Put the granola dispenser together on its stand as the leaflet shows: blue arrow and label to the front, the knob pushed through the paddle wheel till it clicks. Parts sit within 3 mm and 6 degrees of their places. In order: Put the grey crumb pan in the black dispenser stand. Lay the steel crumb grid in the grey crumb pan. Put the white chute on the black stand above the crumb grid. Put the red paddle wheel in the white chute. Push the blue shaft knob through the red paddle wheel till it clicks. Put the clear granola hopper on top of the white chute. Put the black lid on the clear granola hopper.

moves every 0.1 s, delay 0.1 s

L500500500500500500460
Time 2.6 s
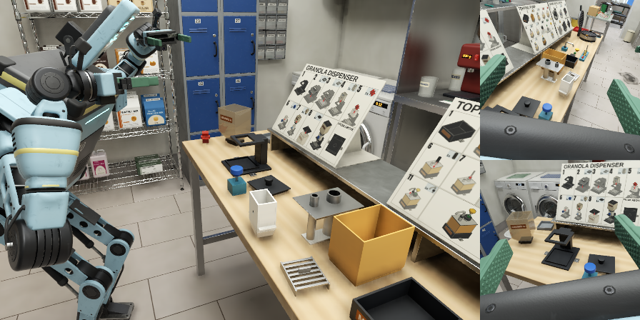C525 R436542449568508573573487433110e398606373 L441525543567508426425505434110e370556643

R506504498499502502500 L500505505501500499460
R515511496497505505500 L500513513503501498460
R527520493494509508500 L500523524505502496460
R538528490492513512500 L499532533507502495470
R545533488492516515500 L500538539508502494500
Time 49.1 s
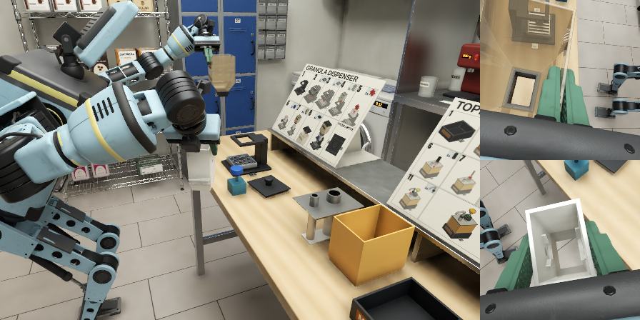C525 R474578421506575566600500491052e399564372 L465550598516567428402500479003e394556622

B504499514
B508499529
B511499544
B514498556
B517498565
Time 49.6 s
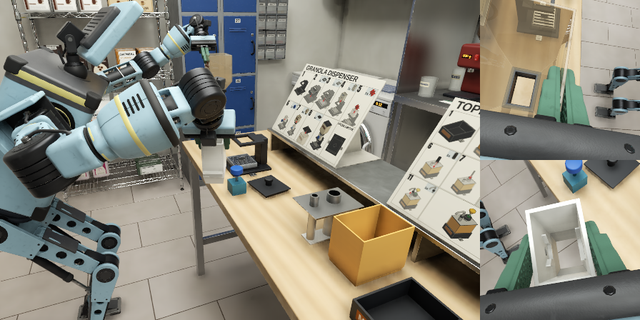C525 R485578436500574567600500500052e419564382 L459550612523567430405500469003e384556630

B519498571
B519498572
B518498570
B517498565
B515499557
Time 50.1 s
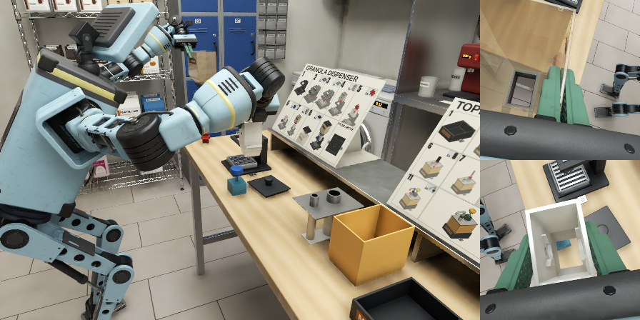C525 R507578480482575564596501526052e457564411 L436550644540567438416500445003e359556642

B512499545
B508499530
B503499514
hold
hold
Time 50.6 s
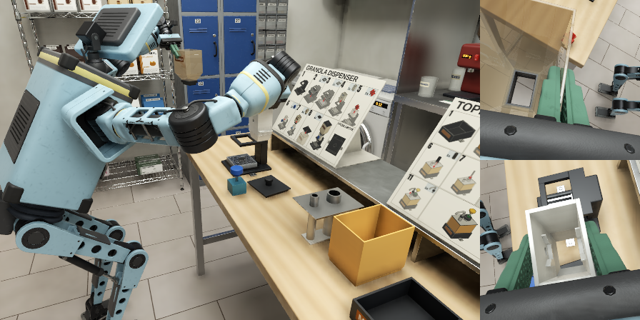C525 R513578503474575561593501538052e469564425 L423550657548567443423500436003e349556645

hold
hold
hold
hold
R499501499
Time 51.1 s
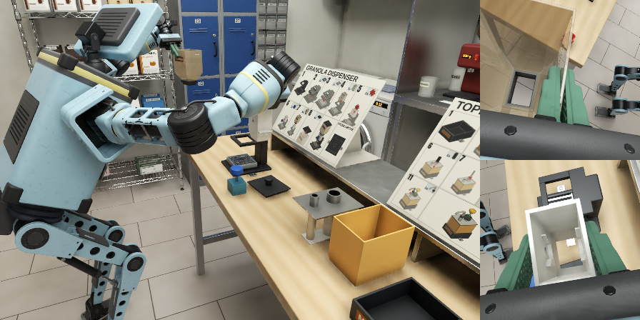C525 R513578502475575562593500538052e469564425 L423550656547567443423500436003e349556645

R498504501
R496508508
R494511514500501500500
R494511516
R495509513
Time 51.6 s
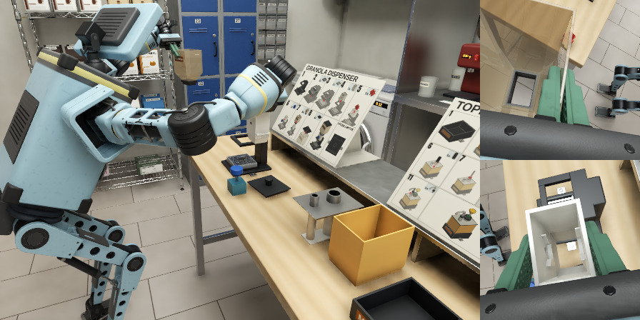C525 R510582507475575562593500537052e469566424 L423550656547567443423500436003e349556645

R496505507
hold
R500499500
R500499500
hold
hold
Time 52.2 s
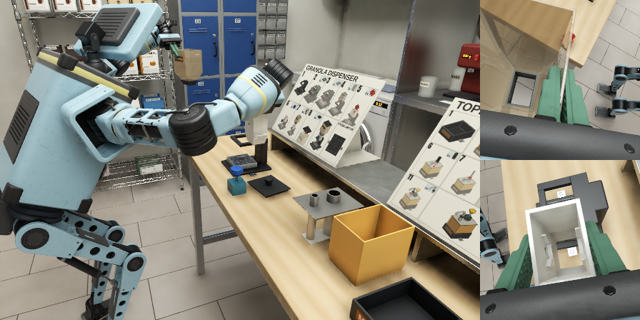C525 R509584509475575562593500537052e469566425 L423550656548567443423500436003e349556645

hold
R496501510
R492502521
R488503529500499500500
R486503532
R486503533
